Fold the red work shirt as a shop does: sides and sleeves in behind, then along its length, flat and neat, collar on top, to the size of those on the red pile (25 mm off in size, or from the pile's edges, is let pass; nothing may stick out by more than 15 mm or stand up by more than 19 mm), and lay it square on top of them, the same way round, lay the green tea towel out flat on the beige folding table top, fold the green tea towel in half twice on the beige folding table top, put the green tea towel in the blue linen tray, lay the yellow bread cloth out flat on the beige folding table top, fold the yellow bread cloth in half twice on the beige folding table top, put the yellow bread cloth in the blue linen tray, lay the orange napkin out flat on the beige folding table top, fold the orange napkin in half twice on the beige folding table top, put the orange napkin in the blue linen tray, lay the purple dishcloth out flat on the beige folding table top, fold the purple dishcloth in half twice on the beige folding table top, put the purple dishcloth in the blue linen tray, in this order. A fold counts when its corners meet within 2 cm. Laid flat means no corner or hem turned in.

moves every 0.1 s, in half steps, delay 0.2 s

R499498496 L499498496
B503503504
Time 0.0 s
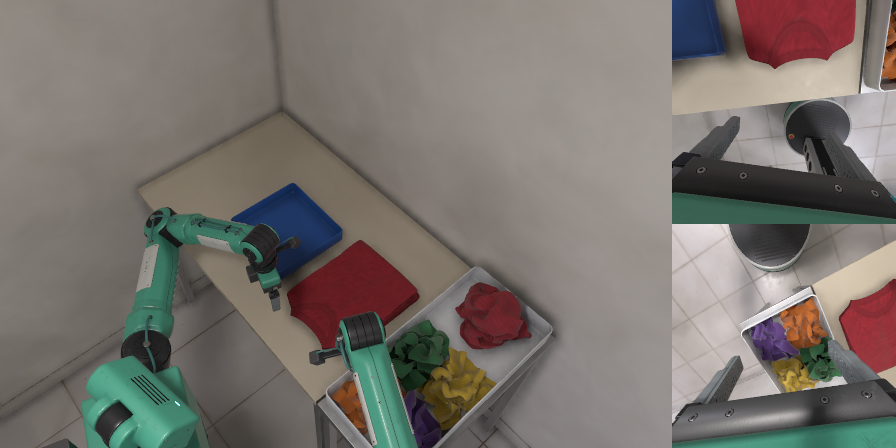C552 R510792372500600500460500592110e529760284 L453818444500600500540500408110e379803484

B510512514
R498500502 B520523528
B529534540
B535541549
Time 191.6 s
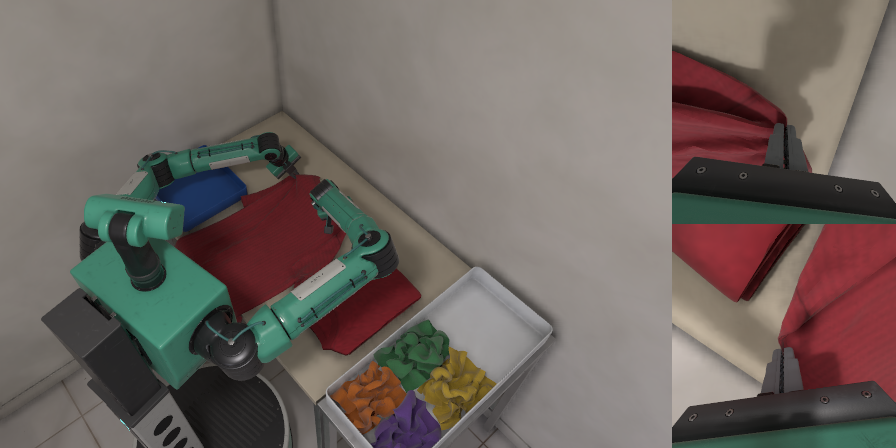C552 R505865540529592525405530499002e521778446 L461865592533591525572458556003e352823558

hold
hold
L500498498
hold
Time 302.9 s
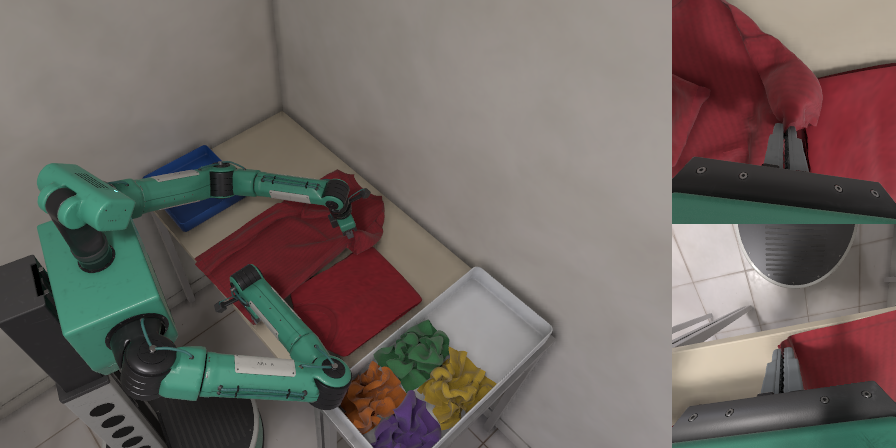C552 R437872452501600499436501577002e491810377 L508862524521598503532496405004e406817543

R475486522 L484488559497492494500
R475488522 L484488557495492495500e477490525
R473490522 L484492557495492495500
R472494520 L484496559497492494500
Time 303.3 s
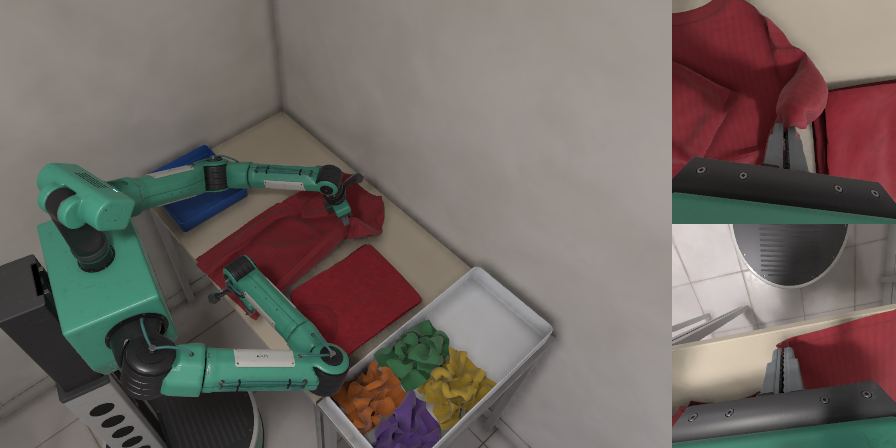C552 R432869458501600500436501577002e490810387 L505859538525597501537491408004e399816550

R470500520 L484504559497494494500
R470506520 L484506561497496492500
R470510518 L482510563497496492500
R470510518 L482510563497496492500
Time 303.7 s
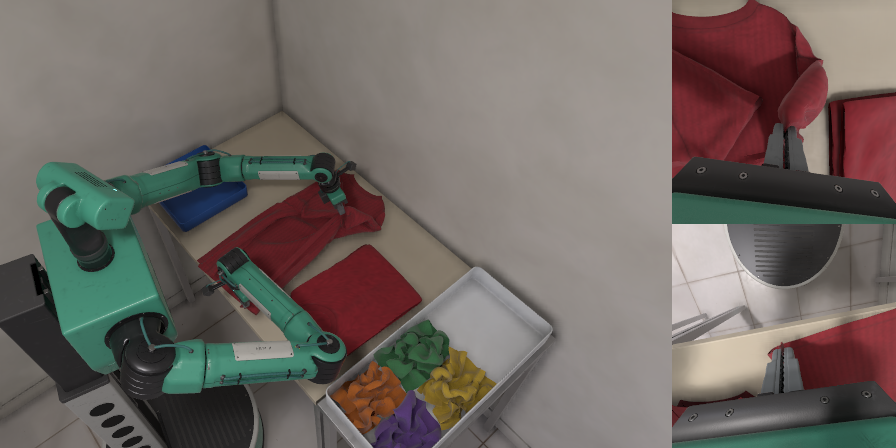C552 R428868463501600500436501577002e489811392 L501860547527596499540487409004e395816554

R468510516 L484510563497494492500
R466510517 L486510560497494492500
R466512515 L486512562499496492500
R466516515 L484514563499496490500
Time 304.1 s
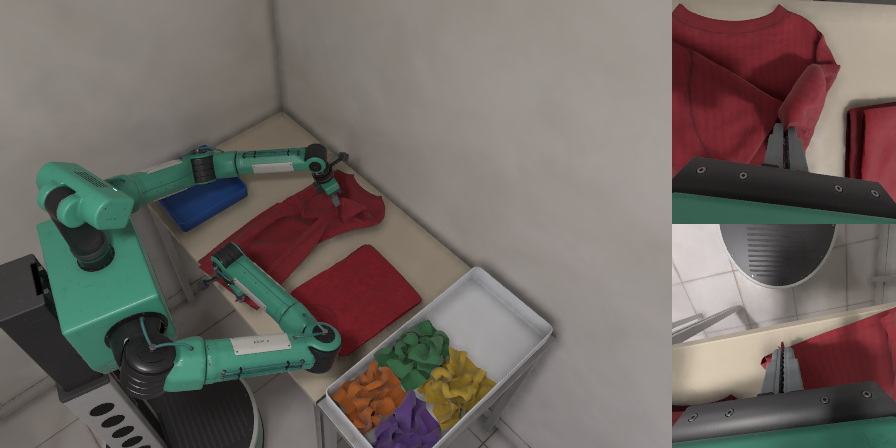C552 R423870468502600501436501577002e486812400 L497863559530595494542481411004e388818557

R465520513 L484518561497498490500
R463524513 L482524559497498490500
R463530511 L484524557497500490500
R465530507 L485524553499500490500
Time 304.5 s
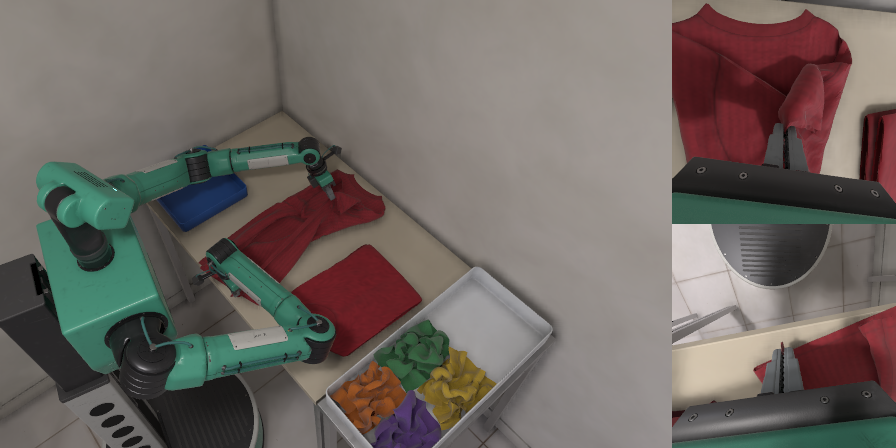C552 R418873474502600501436501577002e482815407 L493867569533594489542475413004e383819560

R468524502 L488520546499500490500
R473518496 L495512537
R479512491 L500504528503498494500
Le503494506
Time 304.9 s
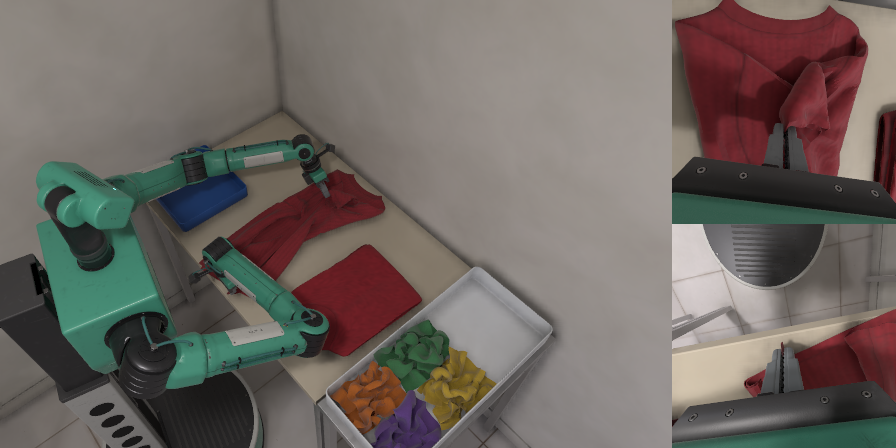C552 R414878480503600502436501577002e478818413 L488874577536592483539468414004e378822561

R483504482 L506494517
hold
hold
hold
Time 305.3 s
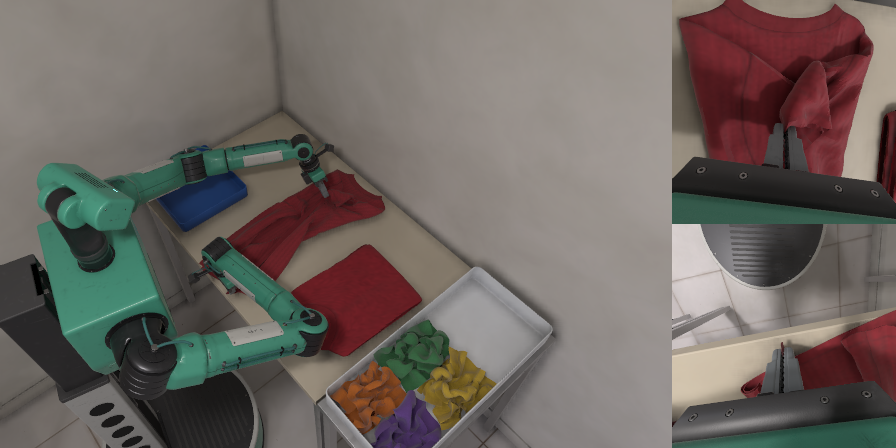C552 R414878480503600502436500577002e477819413 L488875577536592482539468414004e378822562

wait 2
R487502480 L506492511507496495500
R487502478 L505490503509496495500
R491498475495498507500 L501486492512498496500
R492496471 L499482478514498498500
R496494468493500507500 L495482466516498500500
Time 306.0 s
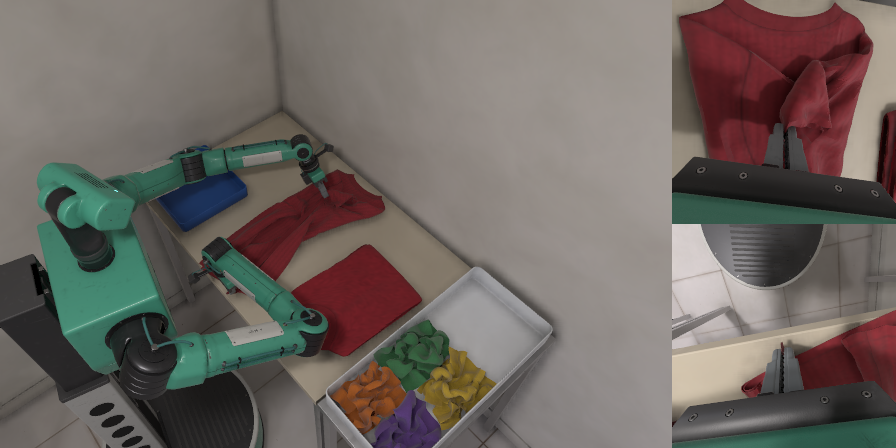C552 R414878479502600502436500577002e478819412 L487874576536592483539469413004e377822562

R498494468 L492482457516498502500
R500492472 L490482453516500502500
R502492473495498505500 L489484451516500502500
R504492473 L491486449515502504500
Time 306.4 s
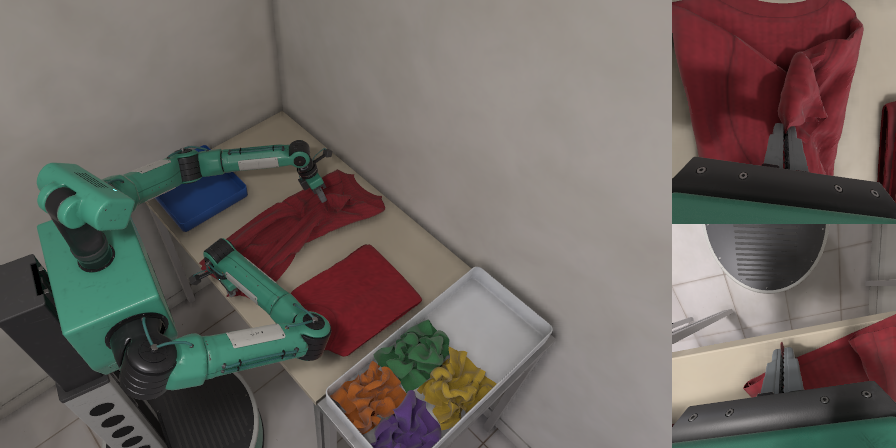C552 R415877476500600500436500577002e479818410 L486872569534593490540476411004e374822563

R506492473 L493484446513502504500
R510492472498500502500 L501484445513502504500
R516492470 L509484444511502505500
R519492465 L518484443509502505500
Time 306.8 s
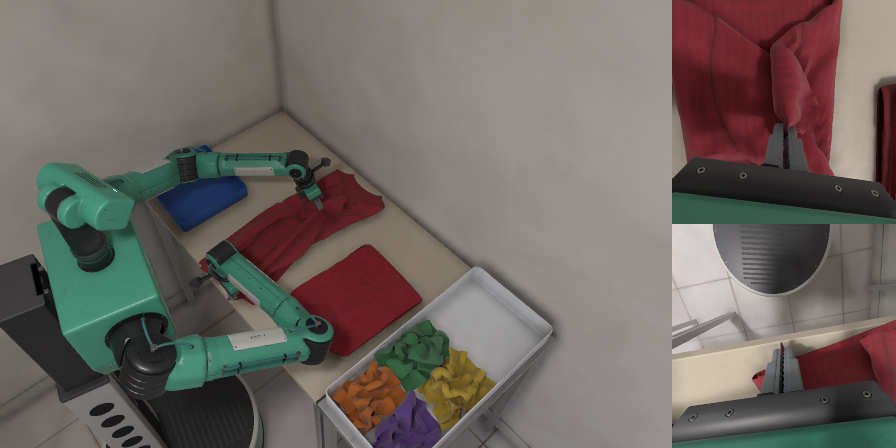C552 R416875472498600498435500576002e482817407 L483869558531595498539485409004e373823563

R521494465e515498460 L524486442509504507500
R521494465 L527488444509504507500
R523494465 L527488446509504505500
R522494467 L525488446509504505500
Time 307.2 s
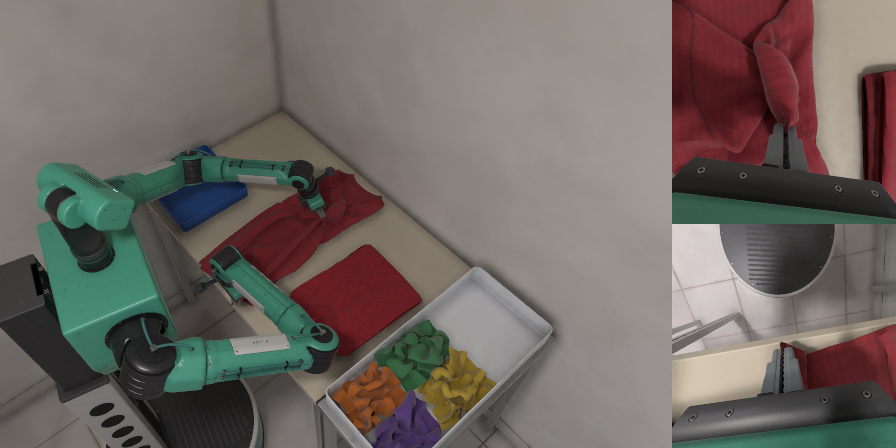C552 R421874465498600498435500576002e485816397 L487866546527596505538494408004e382822559

R522496467 L525486446507504505500
R522500467 L527490448506502503500e549490471
R523504465 L529496448505502503500
R523510465 L531500449
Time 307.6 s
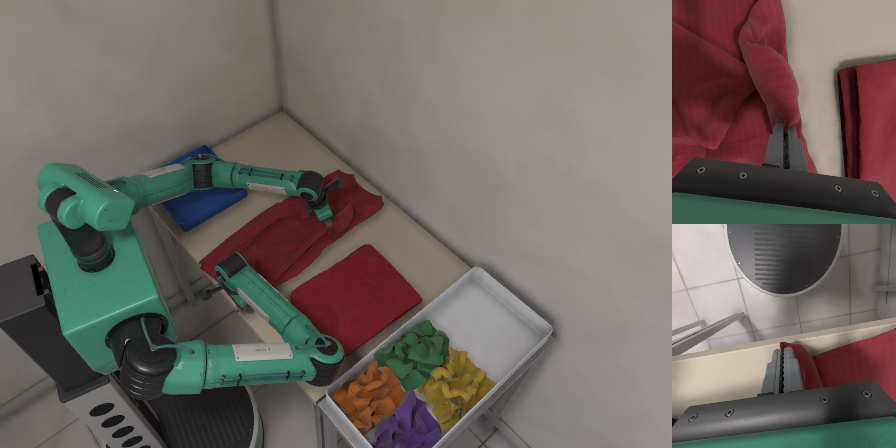C552 R425873460498600498435500576002e488814391 L492864536524597509536500407004e389822555

R525516462 L534502451
R525516462 L534504453
R521516465 L532504455
R520514469 L529504460
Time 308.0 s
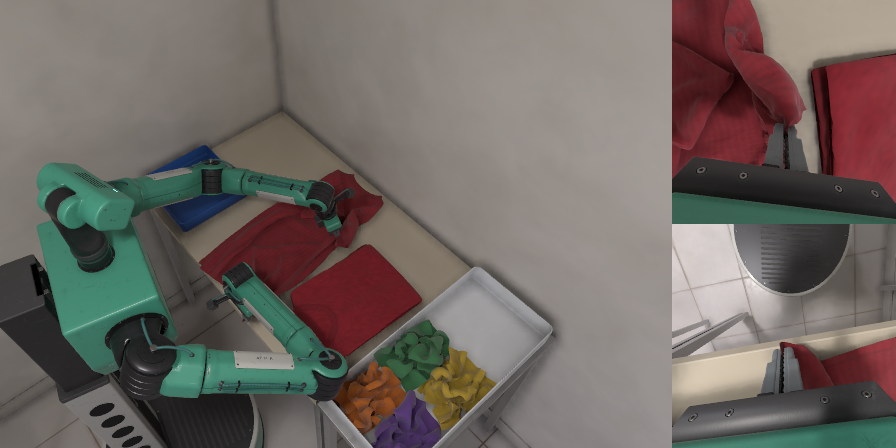C552 R431876451497600498435500576002e490813379 L500865525522597510535502406004e400821546

R517512474 L526502466
R512508482 L517500477
R507504489 L510498486
R503502494 L503498494
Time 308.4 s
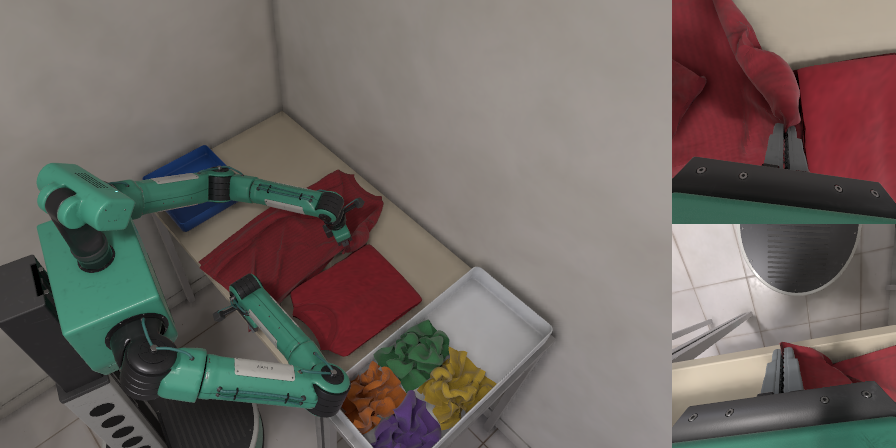C552 R435878446497600498435500576002e490813373 L505866517522597510535502406003e405821541

hold
hold
hold
hold
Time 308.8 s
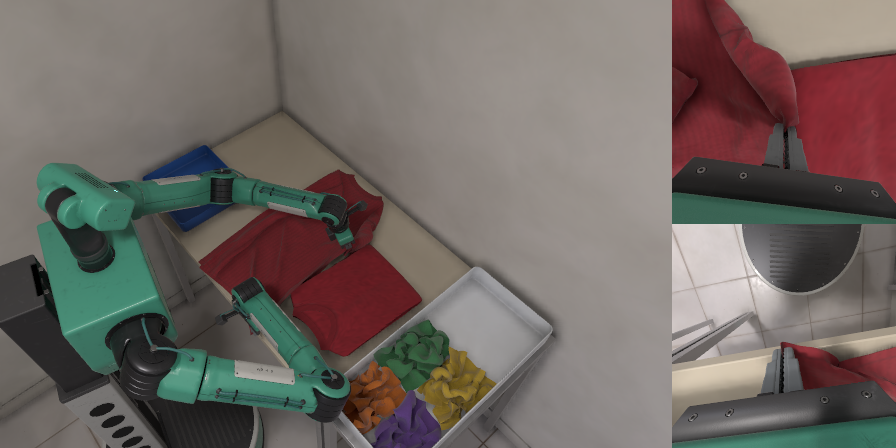C552 R436879444498600498435500576002e490812371 L507866516522597510535502406003e407821540

hold
hold
L498498500
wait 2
R496494503 L494496503
R493490507 L489496508500498500500
R488484514500500498500 L482496517498496500500
R485478522502500498500 L475494524498494502500
R482470529502500498500 L468492533496492503500e479496525
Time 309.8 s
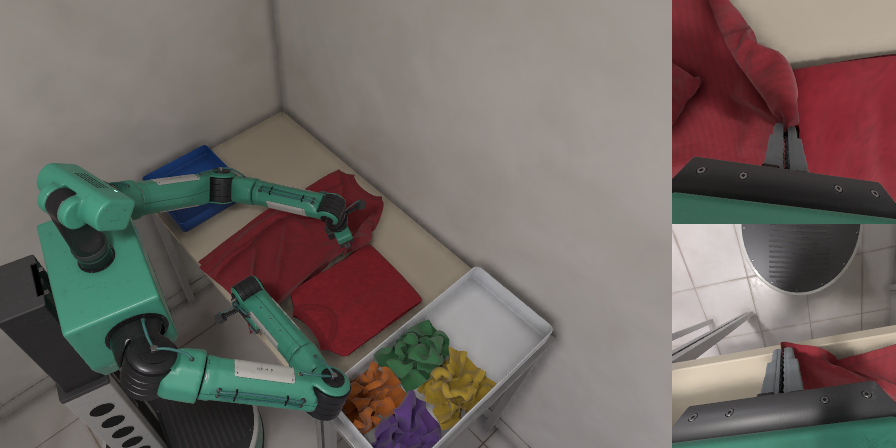C552 R436878445498600498435500576002e491812372 L506866517522597510536502407003e406821540

R478468533504500497500 L464494535496490503500
R475474536 L465498537
R471484538 L464504535498496502500
R469492539500500498500 L464510535
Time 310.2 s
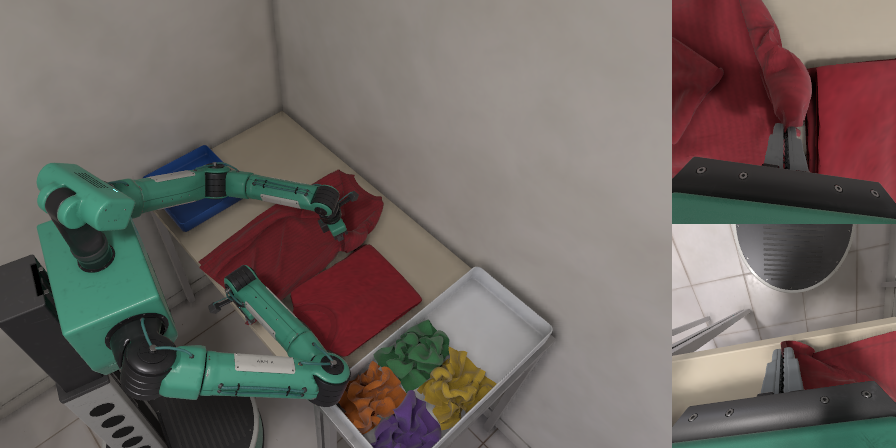C552 R432873452499600500435500576002e491811379 L500865524520598509541500409003e401821546

R465496541 L466514533
R463498539 L468514533
R465502539 L468512533
R467508539 L472516530
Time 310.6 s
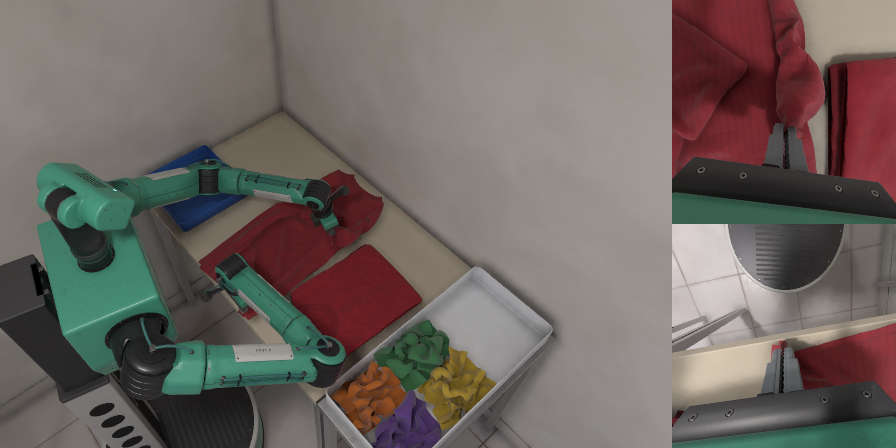C552 R425871460500600499435500576002e488812391 L493867531519598509542500409003e394823551

R467512539 L475518526
R468518535 L477522523
R470524532 L479524521
R474522528 L482520519
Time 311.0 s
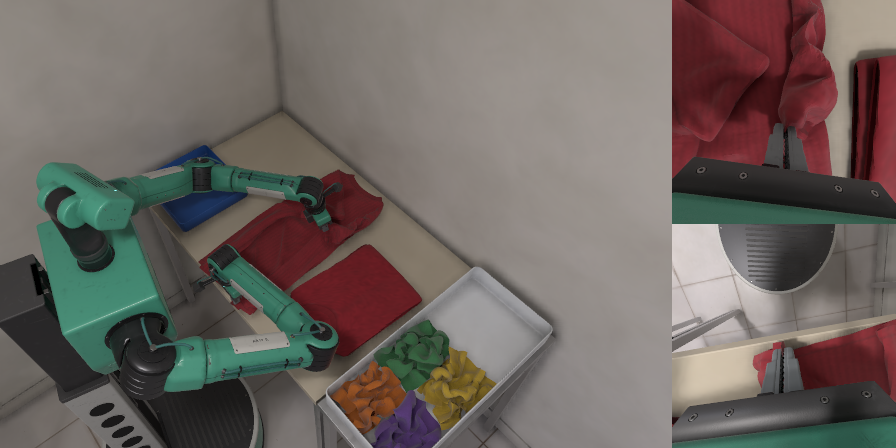C552 R419873469500600499435501576002e484815402 L487871537519598509542500409003e387824554

R477518523e481520523 L484516516
R484512516 L489512510
R489508510 L493508505
hold
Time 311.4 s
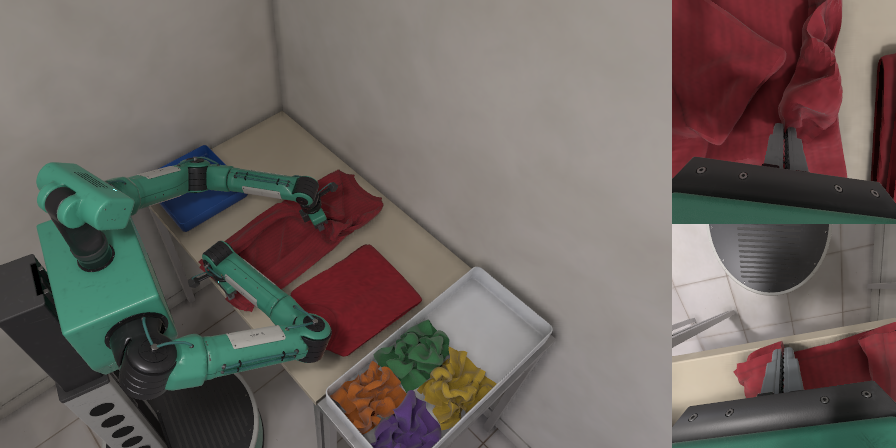C552 R413878475500600499435501576002e479820410 L484876542519598508542499409003e382826556

hold
hold
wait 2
R499498496
L499496496
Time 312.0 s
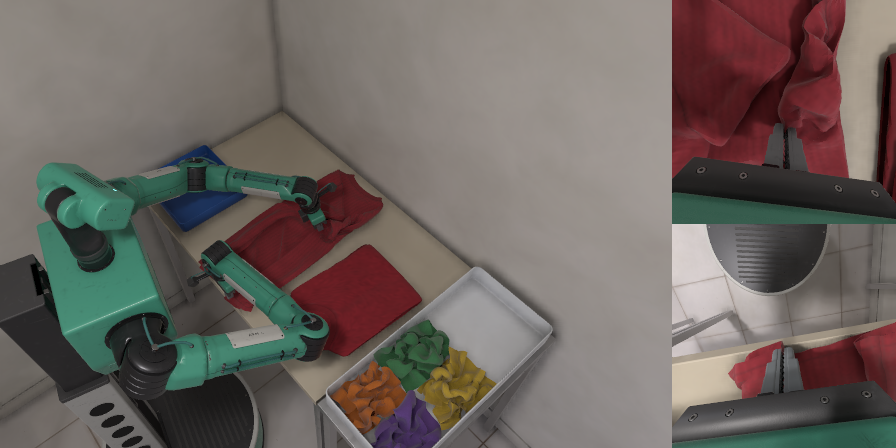C552 R413879476500600500435500576002e478820411 L483877542519598509542500409003e381826557

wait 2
L500498498
hold
R498500498
R494500503 L500498498
R491500505 L500500498
R487500510 L498502498
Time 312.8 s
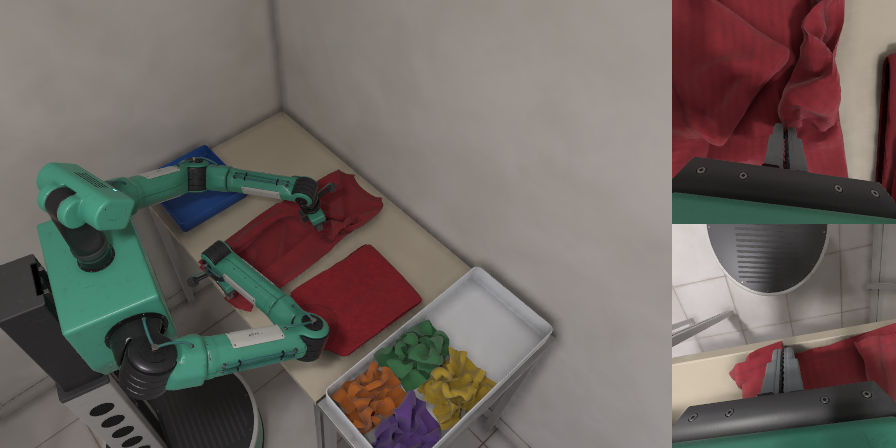C552 R413879476500600500435500576002e478820411 L483877542519598509542500409003e382826556

R485500510 L496504499
R487500508
R492500503 L498500500
R496500501
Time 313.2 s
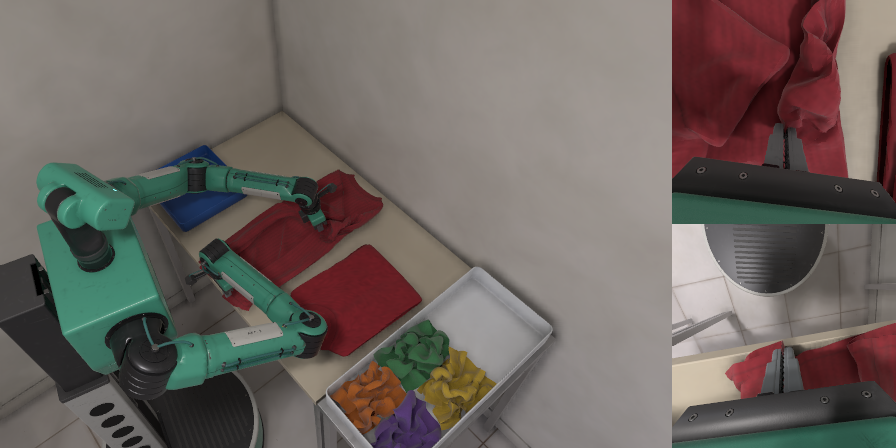C552 R410879478500600500435500576002e476820413 L483878542519598509542500409003e381827556

hold
hold
hold
R500498498500500500518 L500498498500500500517
hold
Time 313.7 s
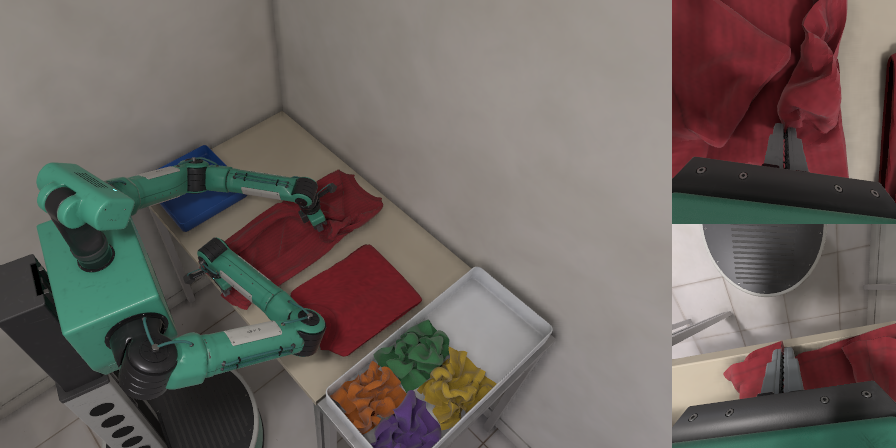C552 R409879479500600500435500576002e476821414 L483878542519598509542500409003e381827556

hold
L497496496
Le504494501
hold
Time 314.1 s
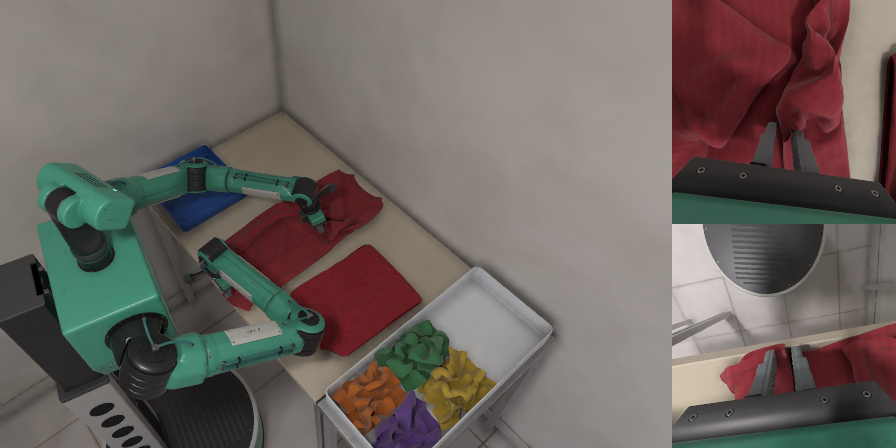C552 R410879479500600499435501576020e476821414 L483878542519598508542500409020e381827556

hold
hold
R498494498 L500494498
R498488498500500500504 L500486498502500500504
R498478498 L497474496
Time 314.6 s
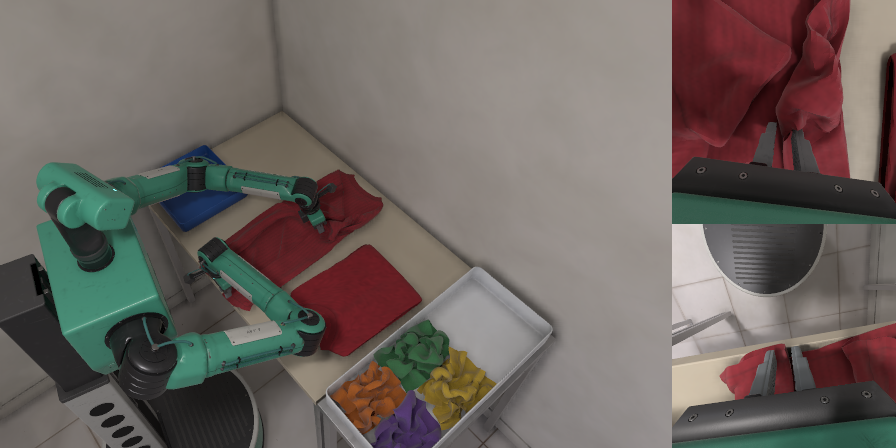C552 R410879479500600499435501576020e476821414 L483878542519598508542500409020e381826557

R498470500502500500507 L495466497500500500504
R498462500 L496456499
R501456496 L492452501
R518458483 L484454502502506498500
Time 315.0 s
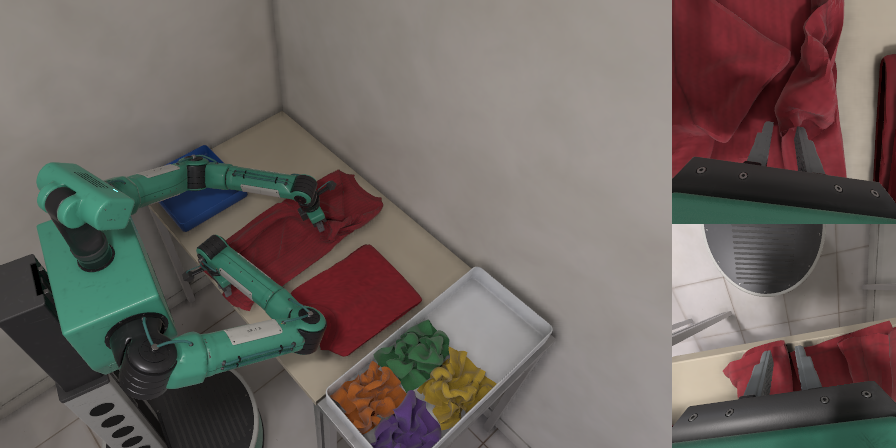C552 R409875479500600500435500576029e476819415 L483873542519598509542500409028e381825558

R538466471502500498500 L472460502501512496500
R557472456e538480438 L462466503501518496500
R570474448502500498504 L456470506501520494505
R573478444501500496500 L456472506501520494500
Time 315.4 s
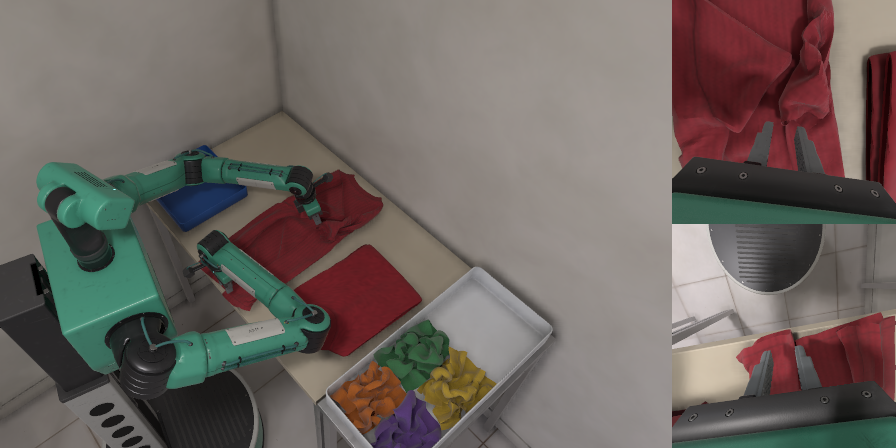C552 R413867476501600501435500576029e480814412 L480865543521597509538500408028e378822561

R573478442503500495500 L454474504501522494497
R573476442503500495497 L454474504501522494500
R573478442 L454474504501522494500
R573478444502500498500 L456472506501520494500
